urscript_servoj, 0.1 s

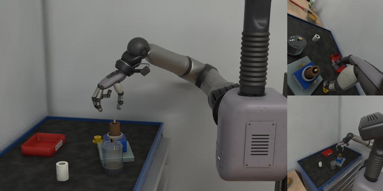R joints 163 89 44 122 -86 -78 18, 419 -268 145, 0 -1 -100, 96 28 0, 45, tips 13 10 104, 20 68 105, 5 68 105, -8 34 55. Torso joints 772. Base. Camera 331 1065 532, -1 -97 -25, -100 1 0
servoj([2.8529, 1.5535, 0.7671, 2.1339, -1.5041, -1.3542, 0.3215])
rq_move(111)
set_thumb([0.013, 0.010, 0.104])
set_index([0.020, 0.068, 0.105])
set_middle([0.005, 0.068, 0.105])
set_ring([-0.008, 0.034, 0.055])
set_torso([0.772])
set_base([0.000, 0.000, 0.0000])

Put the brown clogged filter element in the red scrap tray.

servoj([2.8494, 1.5647, 0.7625, 2.2895, -1.6005, -1.3720, 0.5771])
rq_move(110)
set_index([0.019, 0.069, 0.105])
set_middle([0.005, 0.069, 0.105])
set_ring([-0.008, 0.033, 0.055])
